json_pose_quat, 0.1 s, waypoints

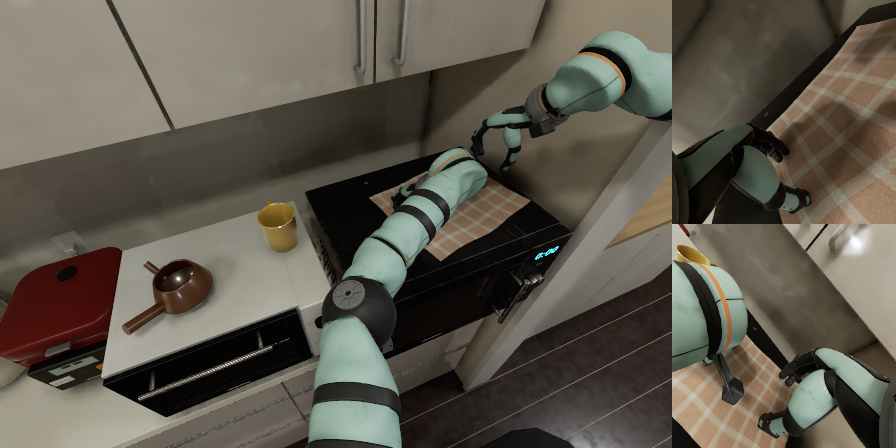R 509 -240 165, 0 0 -100, 99 14 0, 48, tips 12 9 104, 18 70 105, 3 69 105. L 564 -121 12, 0 0 -100, -98 -21 0, 48, tips 13 -8 105, 18 -69 105, 3 -69 105. Camera 149 180 507, 67 -20 -71, -35 -93 -7
{"right": {"position": [0.509, -0.240, 0.165], "rotation": [0.000, 0.656, 0.755, 0.000], "gripper": 0.048, "thumb": [0.012, 0.009, 0.104], "index": [0.018, 0.070, 0.105], "middle": [0.003, 0.069, 0.105]}, "left": {"position": [0.564, -0.121, 0.012], "rotation": [0.001, -0.776, 0.630, 0.001], "gripper": 0.048, "thumb": [0.013, -0.008, 0.105], "index": [0.018, -0.069, 0.105], "middle": [0.003, -0.069, 0.105]}}

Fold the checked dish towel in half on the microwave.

{"right": {"position": [0.544, -0.232, 0.125]}, "left": {"position": [0.560, -0.076, 0.012], "rotation": [0.000, -0.776, 0.630, 0.003], "gripper": 0.049, "thumb": [0.013, -0.009, 0.105], "index": [0.018, -0.068, 0.105], "middle": [0.004, -0.069, 0.105]}}
